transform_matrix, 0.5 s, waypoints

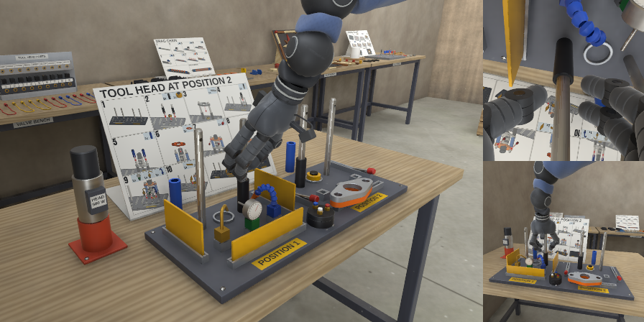R 790 -87 927, 45 18 -87, -36 93 0, 33, tips 0 -28 176, 15 27 178, -15 27 178. Base. Camera 180 291 1213, 80 -48 -36, -51 -86 0
matrix: -0.816 -0.358 0.455 0.790 -0.310 0.934 0.178 -0.087 -0.488 0.004 -0.873 0.927; gripper: 0.033; thumb: 0.000 -0.028 0.176; index: 0.015 0.027 0.178; middle: -0.015 0.027 0.178
base: 0.000 0.000 0.000

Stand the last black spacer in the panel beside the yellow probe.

matrix: -0.812 -0.354 0.465 0.796 -0.307 0.935 0.177 -0.088 -0.497 0.001 -0.868 0.884; index: 0.015 0.028 0.178; middle: -0.015 0.028 0.178
base: 0.000 0.000 0.001
